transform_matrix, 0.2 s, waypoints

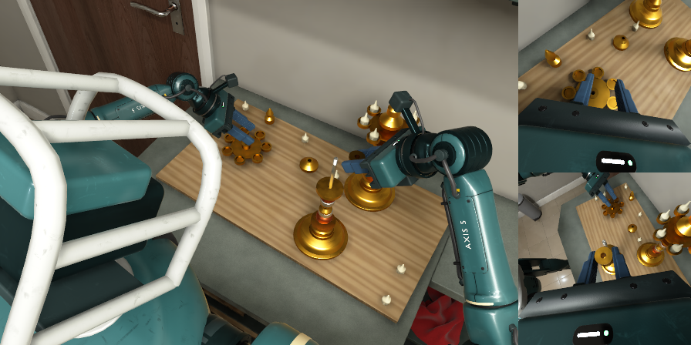R 480 -133 314, 18 69 -71, 97 -25 0, 27. L 614 181 89, 35 -62 -70, -87 -50 0, 39. Base. Camera -52 -268 927, 53 33 -78, 53 -85 0
right matrix: 0.180 0.968 0.175 0.480 0.683 -0.251 0.686 -0.133 0.708 -0.004 -0.706 0.314; gripper: 0.027
left matrix: 0.355 -0.865 0.355 0.614 -0.605 -0.502 -0.619 0.181 0.713 0.005 -0.701 0.089; gripper: 0.039
base: 0.000 0.000 0.000

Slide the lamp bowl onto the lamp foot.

right matrix: 0.180 0.968 0.176 0.480 0.682 -0.252 0.686 -0.134 0.708 -0.004 -0.706 0.313; gripper: 0.015
left matrix: 0.354 -0.865 0.357 0.622 -0.606 -0.503 -0.616 0.195 0.712 0.002 -0.702 0.080
